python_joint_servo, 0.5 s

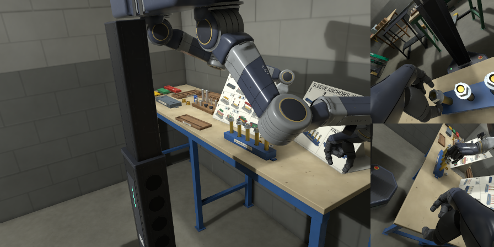R joints 84 50 -80 68 86 -90 -102, 376 -406 143, 0 0 -100, 14 99 0, 23, tips 16 20 124, 15 73 125, 7 43 74, -10 41 66, -21 39 60. L joints -12 63 -83 28 101 -92 -128, 433 -46 125, 0 0 -100, 97 26 0, 26, tips 15 -19 124, 15 -74 125, 7 -44 71, -10 -40 62, -21 -40 57. Torso joints 809. Base. Camera -358 -833 595, 42 83 -35, 87 -48 -8
right.servo_j([1.474, 0.879, -1.394, 1.181, 1.498, -1.577, -1.783])
right.gripper.move(0.023)
right.move_thumb(0.016, 0.020, 0.124)
right.move_index(0.015, 0.073, 0.125)
right.move_middle(0.007, 0.043, 0.074)
right.move_ring(-0.010, 0.041, 0.066)
right.move_little(-0.021, 0.039, 0.060)
left.servo_j([-0.213, 1.103, -1.446, 0.482, 1.764, -1.604, -2.241])
left.gripper.move(0.026)
left.move_thumb(0.015, -0.019, 0.124)
left.move_index(0.015, -0.074, 0.125)
left.move_middle(0.007, -0.044, 0.071)
left.move_ring(-0.010, -0.040, 0.062)
left.move_little(-0.021, -0.040, 0.057)
torso.move(0.809)
base.move(0.000, 0.000, 0.000)

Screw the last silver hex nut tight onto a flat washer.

right.servo_j([1.475, 0.879, -1.394, 1.182, 1.498, -1.577, -1.784])
left.servo_j([0.147, 1.001, -1.494, 0.936, 1.723, -1.228, -1.563])
left.move_thumb(0.015, -0.018, 0.124)
left.move_index(0.015, -0.075, 0.125)
left.move_middle(0.007, -0.043, 0.074)
left.move_ring(-0.010, -0.040, 0.066)
left.move_little(-0.021, -0.039, 0.059)
